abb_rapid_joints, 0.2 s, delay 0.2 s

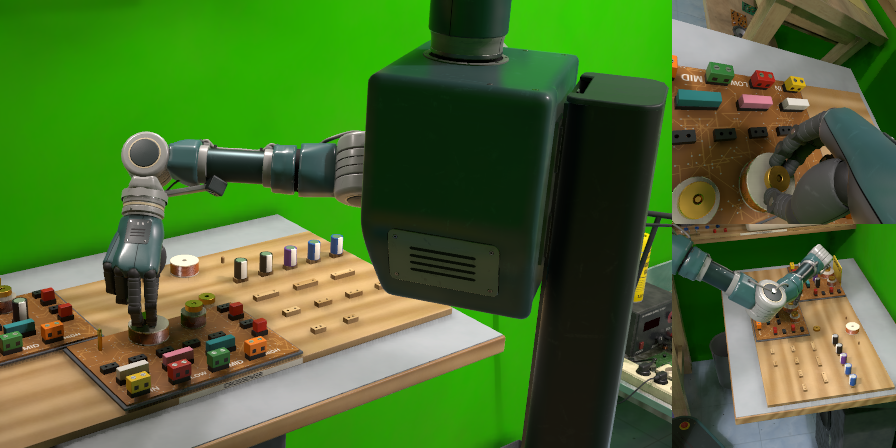R joints 44 40 -44 73 91 -90 -90, 523 -198 58, 0 -1 -100, -32 95 -1, 18, tips 15 29 124, 24 62 125, 6 62 125, -10 40 63, -21 39 56. Torso joints 785. Base. Camera -150 931 705, 31 -88 -36, -94 -35 4
MoveAbsJ [44.2,40.3,-44.0,73.0,91.3,-90.4,-89.5], vmax, fine, tool0;
g_MoveTo 17.9;
Set_thumb [15.4,28.9,123.8];
Set_index [24.2,61.9,125.1];
Set_middle [6.3,61.6,125.3];
Set_ring [-10.1,40.4,62.8];
Set_little [-21.0,39.4,56.4];
Set_torso [785.3];
Set_base [0.0,0.0,0.0];

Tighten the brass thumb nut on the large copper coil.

MoveAbsJ [28.6,50.2,-36.1,95.1,76.8,-61.4,-36.8], vmax, fine, tool0;
g_MoveTo 3.3;
Set_thumb [17.1,45.2,119.2];
Set_index [22.7,53.7,122.5];
Set_middle [5.9,52.3,121.5];
Set_ring [-10.1,40.4,59.0];
Set_little [-20.7,39.4,53.1];
Set_base [-0.1,0.0,0.0];
